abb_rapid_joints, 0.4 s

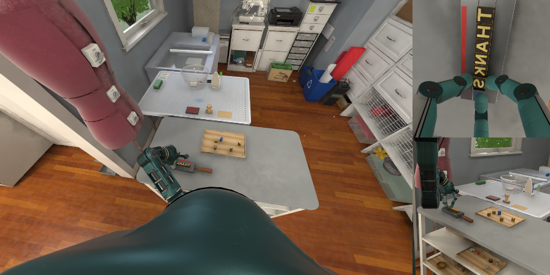R joints -49 13 104 -44 -97 -114, 406 241 787, 12 1 -99, -87 48 -10, 20, tips 0 -22 155, 13 7 154, -16 9 153. Torso joints 615. Base. Camera 102 11 1499, 57 8 -82, 14 -99 0
MoveAbsJ [-49.1,12.8,103.6,-44.2,-97.4,-114.5], vmax, fine, tool0;
g_MoveTo 20.0;
Set_thumb [0.0,-21.7,155.2];
Set_index [12.9,7.5,154.1];
Set_middle [-15.9,9.2,152.5];
Set_torso [614.7];
Set_base [0.0,0.0,0.0];

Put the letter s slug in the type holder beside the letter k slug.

MoveAbsJ [-49.1,12.6,103.8,-44.2,-97.5,-114.6], vmax, fine, tool0;
g_MoveTo 19.7;
Set_thumb [0.0,-22.9,154.4];
Set_index [13.8,6.9,153.5];
Set_middle [-17.4,10.4,152.5];
